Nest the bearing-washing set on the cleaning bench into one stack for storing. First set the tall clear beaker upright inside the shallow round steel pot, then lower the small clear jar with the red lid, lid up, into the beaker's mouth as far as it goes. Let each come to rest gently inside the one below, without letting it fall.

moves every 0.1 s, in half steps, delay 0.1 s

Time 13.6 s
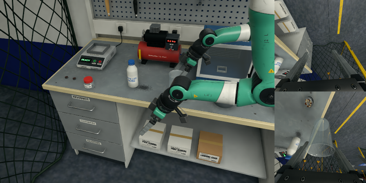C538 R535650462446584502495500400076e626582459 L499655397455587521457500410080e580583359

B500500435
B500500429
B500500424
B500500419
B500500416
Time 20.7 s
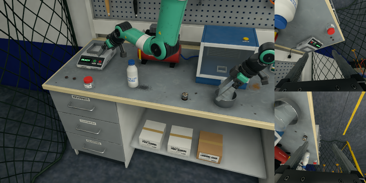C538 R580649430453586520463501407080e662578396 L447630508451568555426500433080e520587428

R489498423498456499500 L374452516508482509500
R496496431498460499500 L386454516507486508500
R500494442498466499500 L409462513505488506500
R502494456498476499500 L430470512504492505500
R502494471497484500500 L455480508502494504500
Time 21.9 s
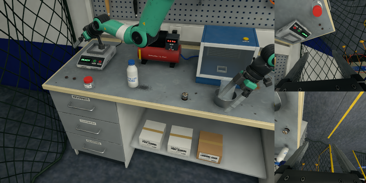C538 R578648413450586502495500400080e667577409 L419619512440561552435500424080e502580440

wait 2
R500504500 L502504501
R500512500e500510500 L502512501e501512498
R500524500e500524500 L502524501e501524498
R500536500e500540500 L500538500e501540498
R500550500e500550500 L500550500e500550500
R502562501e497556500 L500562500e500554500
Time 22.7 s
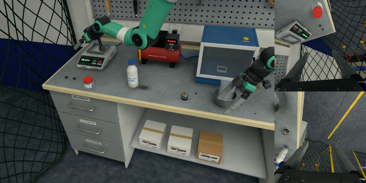C538 R578651413450586502495500400080e667580409 L419623512440561552435500424080e502583440

R500568500e496558499 L500566500e500556500
R500562500e497556500 L500564500e500556500
R500558500e497556500 L500558500e500556500
R500554500e500556500 L500556500e500556500
R500556500e500556500 L500556500e500556500
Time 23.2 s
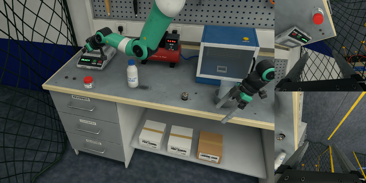C538 R578664413450586502495500400080e667591409 L419636512440561552435500424080e502594440

R500556500e500556500 L500556500e500556500
R500556500e500556500 L500556500e500556500
R500556500e500556500 L500556500e500556500
R500556500e500556500 L500554500e500556500
R500554500e500556500 L500554500e500556500
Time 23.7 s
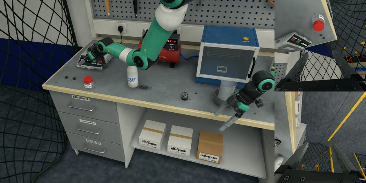C538 R578676413450586502495500400080e667603409 L419647512440561552435500424080e502606440

R500554500e500556500 L500554500e500556500
R500556500e500556500 L500556500e500556500
R500556500e500556500 L500556500e500556500
R500556500e500556500 L500556500e500556500
R500550500e500556500 L498550499e500556500
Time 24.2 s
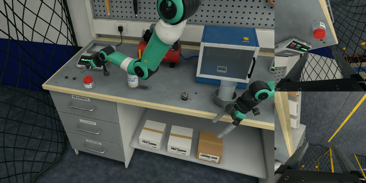C538 R578687413450586502495500400080e667614409 L419659512440561552435500424080e502617440

R500540500e503552500 L500540500e501554498
R500526500e503538500 L500526500e501540498
L500514500
hold
hold
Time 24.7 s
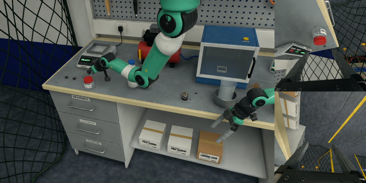C538 R578695413450586502495500400080e667624408 L419667512440561552435500424080e502627440

hold
R500502500 L496516502496500495490
L491532505493500489500
L486548512488500486500
L482552514487500485500
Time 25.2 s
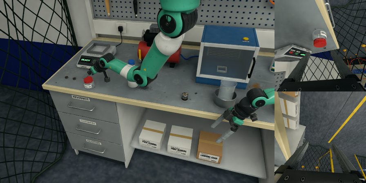C538 R578695413450586502495500400080e667624409 L418670513442564550435500424070e501626441

L485550513487500485500
L487542510488500486500
L489532507491500488500
L492526507
L494518505
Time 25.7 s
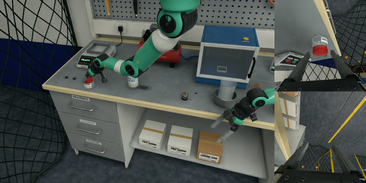C538 R578695413450586502495500400080e667624409 L415679515448573545435500424070e493619449

L498512503498500499500
L499506502
hold
L500502500
hold
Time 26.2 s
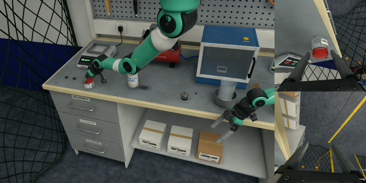C538 R578695413450586502495500400080e667624409 L415681516449574544435500424070e490616451

hold
L500500500500500500492
hold
L500500500500500500492
L500500500500500500492
L500500500500500500492
L500500500500500500492
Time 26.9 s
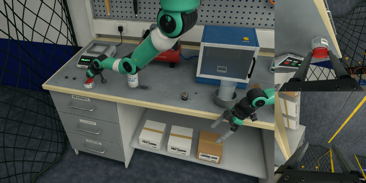C538 R578695413450586502495500400080e667624409 L415681516449574544435500424054e490616451

hold
hold
L500500500500500500492
hold
hold
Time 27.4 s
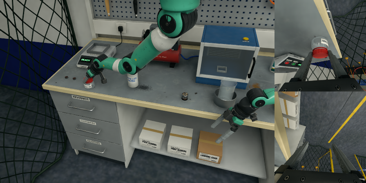C538 R578695413450586502495500400080e667624409 L415681516449574544435500424051e490616451

R491490511500506503500 L500480500
R482480526501514506500 L501460498500504500500
R469464549501524511500 L510444500504514501500
R461452566503532515500 L522444504508528503500
R461442579505536519500 L543458513511538506500
R465438587507538521500 L560472521511544509500
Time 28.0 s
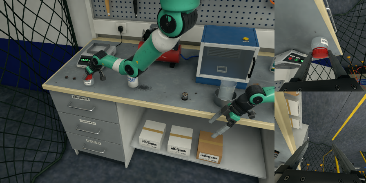C538 R574690419446584508484500401080e666624404 L416674516452573548430501428051e492619448

R476442586506536518500 L573490514513542510500
R483450578506532515500 L578500500513536510500
R490460561506524512500 L568506487511526509500
R496472545505518509500 L554506483508518506500
R499482527 L531504489
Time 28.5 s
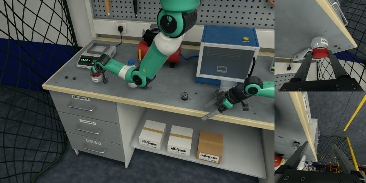C538 R569679435440576525462500408080e661625396 L430671517463566565413501450051e501627439

hold
L504500498
hold
hold
hold
B497500498
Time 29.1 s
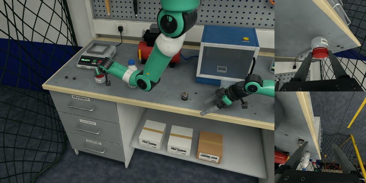C538 R569677439440575529458501409080e660625395 L434671515465564568411500454051e504629436

B488501493
B475503485
B461506477
B450508470
B441509465
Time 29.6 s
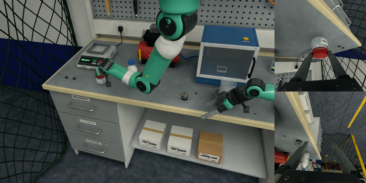C538 R568677431441575531454501411080e658625383 L436671513467564569410500457051e503629431

B435510462
B432510460
B432510460
B435510462
B442509466
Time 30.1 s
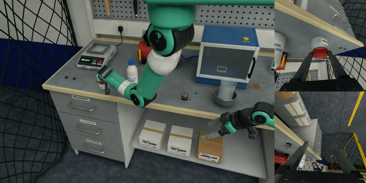C538 R562677400445575538443500418080e645625342 L441671499476564573405500469051e497629409

B451507471
B463505478
B476503485
B490502493
hold
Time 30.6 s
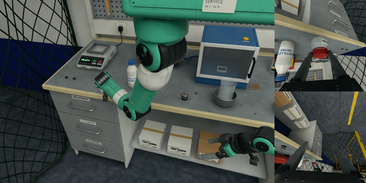C538 R555677379449575543436500423080e633625314 L444671488483564575402500478051e492629394

hold
hold
hold
hold
hold
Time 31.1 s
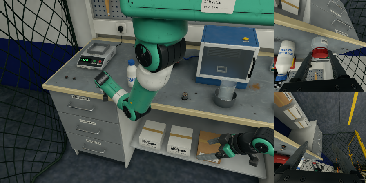C538 R555677380449575543435501424080e632625313 L445671489484564575402500478051e492629394

R505496516500506503500 L522498497502502501500
R509490537501512506500 L548494497
R520482566503522510500 L586492494503506502500
R531478587503528512500 L613492492505508504500
R544476603506534515500 L631492488506512505500
R555474609509534515500 L639492487508514503500
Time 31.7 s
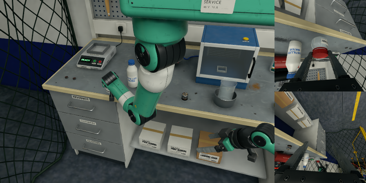C538 R558675388451572549428498430080e625627310 L456670488484563576402499480051e498631389

R565476609512534514500 L641490485509516502500
R570476608513534513500 L643488485507520501500
R577478606514532511500 L643486482507522501500
R581478601515530509500 L643486482507524501500
R585480596518528506500 L643486479508526499500
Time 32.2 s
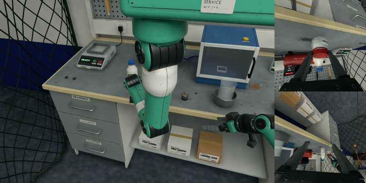C538 R570670410457563565414494449080e610630311 L485668484492559580400498491051e508635377

R586480595518526506500 L644484478508528499500
R589480594519524505500 L645482473510530497500
R590480593518522504500 L645480471510530497500
R591478591519520502500 L644480468508532496500
R590476590519520502500 L643482467508534496500
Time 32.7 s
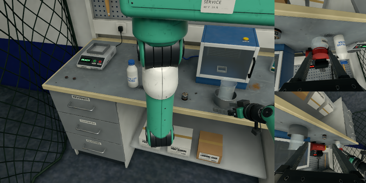C538 R588666430467552579407495464080e602633321 L514664479507554584400498510051e510635367

R585474589517516501500 L642480464508534496500
R580472585517514501500 L639482461506534495500
R569472577516510499500 L629482461506532495500
R558474568514508498500 L612484463505530496500
R543480552 L587488469505524496500
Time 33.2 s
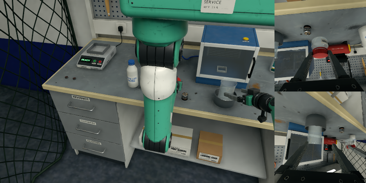C538 R606660448475541588403498474080e604635336 L543660472527549583405499531051e508634362

R529484538507504498500 L564492476502518497500
R517490521 L538496487
L518498494
hold
hold
